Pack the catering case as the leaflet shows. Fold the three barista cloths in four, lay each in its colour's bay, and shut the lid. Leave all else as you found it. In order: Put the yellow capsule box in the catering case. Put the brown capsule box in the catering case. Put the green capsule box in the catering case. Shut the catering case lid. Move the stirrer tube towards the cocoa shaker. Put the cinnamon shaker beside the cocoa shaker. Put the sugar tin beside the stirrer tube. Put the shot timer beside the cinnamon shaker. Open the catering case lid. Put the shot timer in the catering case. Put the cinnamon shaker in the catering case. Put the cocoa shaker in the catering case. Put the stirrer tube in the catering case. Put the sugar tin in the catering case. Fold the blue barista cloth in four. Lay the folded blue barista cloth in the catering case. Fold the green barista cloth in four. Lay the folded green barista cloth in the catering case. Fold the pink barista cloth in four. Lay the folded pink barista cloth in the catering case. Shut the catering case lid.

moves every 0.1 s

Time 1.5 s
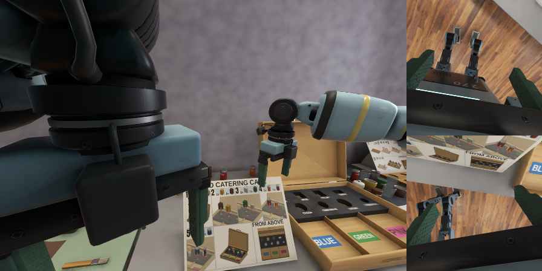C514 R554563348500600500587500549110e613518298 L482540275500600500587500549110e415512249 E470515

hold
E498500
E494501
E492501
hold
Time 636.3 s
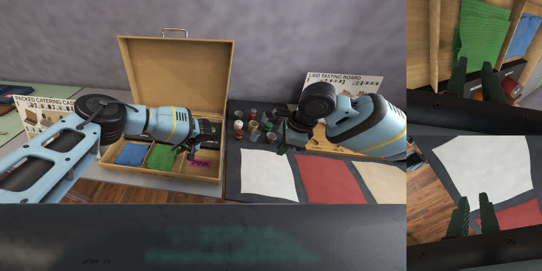C548 R568605322501600500535499593015e626567275 L463636346441580511421440514022e434555312 E500549

L500467496498498485500e466473499
L495474494500493489500
L490480491502487492500
L487487489502485494500
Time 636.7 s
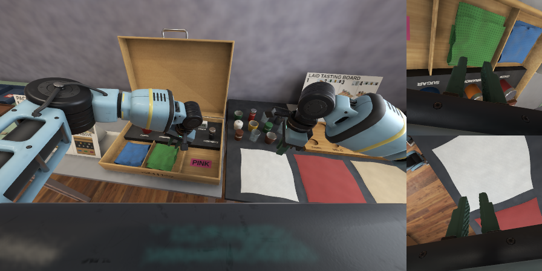C548 R568605322501600500536499593015e626568275 L462626344454589507412454508022e421547312 E500549

L486488489502485495503
L485488489503485495500
L485488489503484494500
L486488489503484494500
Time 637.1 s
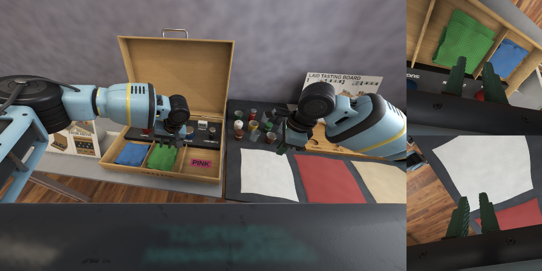C548 R568605322501600500536499593015e626568275 L455619338463593501409463482025e409544309 E500549

L486489488502485495500
L486488489502485495500
L486488490503485494503e475492488
L487489489503485494500e475492488
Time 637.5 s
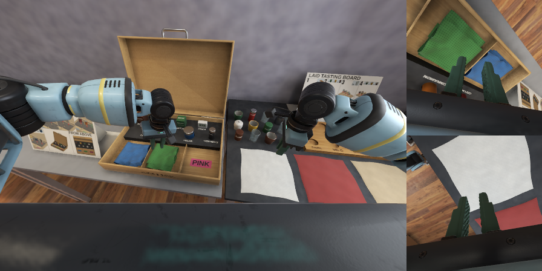C548 R568605322501600500536499593015e626568275 L450615334470595497412471462025e397541304 E500549

L487489489502485495500
L487489489502485495500
L486488490503485494500
L485489489503485494500
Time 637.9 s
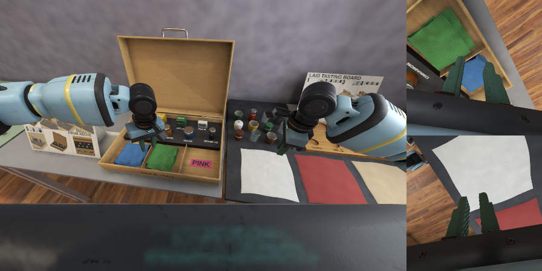C548 R568605322501600500535499593015e626567275 L443609328480598496423482439028e386539297 E500549

L485488489503485495503
L486488490502485495500
L486489490502485494500
L486488490503485494500
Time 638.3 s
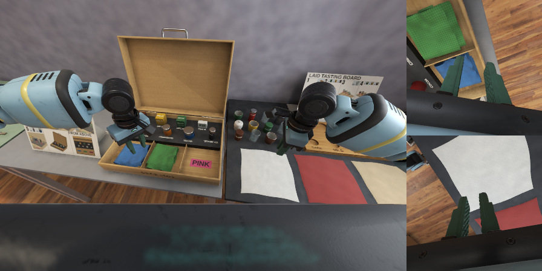C548 R568605322501600500535499593015e626567275 L437604324490599496438491422031e376539288 E500549

L486487490503485495500
L486488490503485495500
L487489491502486495505e483497477
L492493495501492497500
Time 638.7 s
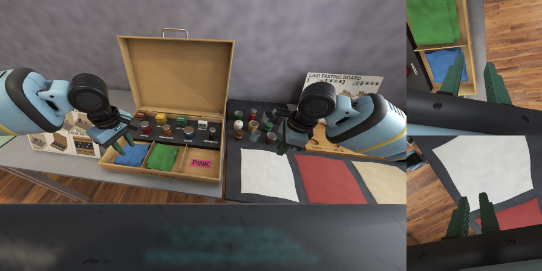C548 R568605322501600500536499593015e626567275 L431599320498600500454499411031e367538278 E500549

hold
L500501500500500500497
L500500500500500500500
hold
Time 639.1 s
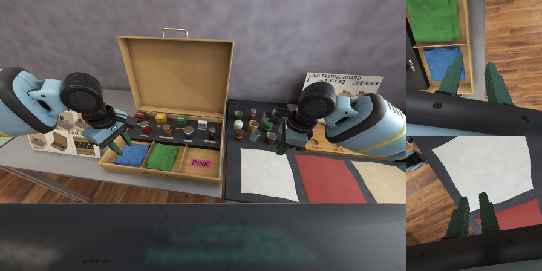C548 R568605322501600500536499593015e626568275 L430598319500600500458500409033e366538276 E500549

hold
hold
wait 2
B500502500
B500503500
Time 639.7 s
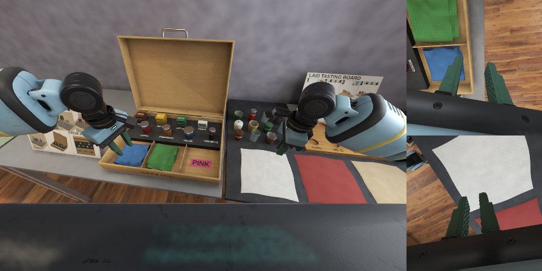C548 R568605322501600500535499593015e626567275 L430598319499600500458500409033e366538277 E500549

B501505500
B501506500
B501508500
B500510500
